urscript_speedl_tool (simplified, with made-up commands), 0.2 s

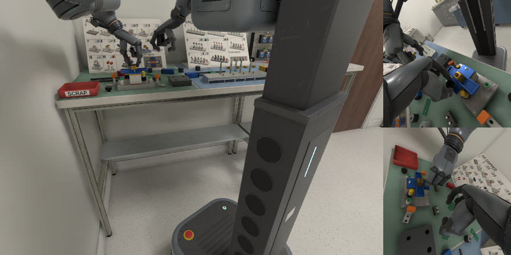R -119 117 917, -1 100 0, -92 -1 40, 21, tips 17 21 108, 26 72 109, 6 44 75, -13 40 67. L -250 160 872, 1 100 -1, -100 1 4, 8, tips 16 -31 123, 25 -66 125, 6 -44 72, -13 -40 65. Base. Camera 1104, 0 48 88, 100 -1 0

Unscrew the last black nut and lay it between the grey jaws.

right: speedl(in_tool([0.000, 0.000, 0.000, 0.00, 0.00, 0.00]), a=5)
right: rq_move(201)
right: set_thumb([0.000, 0.000, 0.000])
right: set_index([0.000, 0.000, 0.000])
right: set_middle([0.000, 0.000, 0.000])
right: set_ring([0.000, 0.000, 0.000])
left: speedl(in_tool([0.005, 0.006, -0.001, 0.00, -0.02, -1.98]), a=5)
left: rq_move(255)
left: set_thumb([0.004, -0.007, 0.002])
left: set_index([-0.001, 0.006, -0.001])
left: set_middle([0.000, -0.001, -0.011])
left: set_ring([0.000, -0.001, -0.011])
set_base([0.000, 0.000, 0.00])
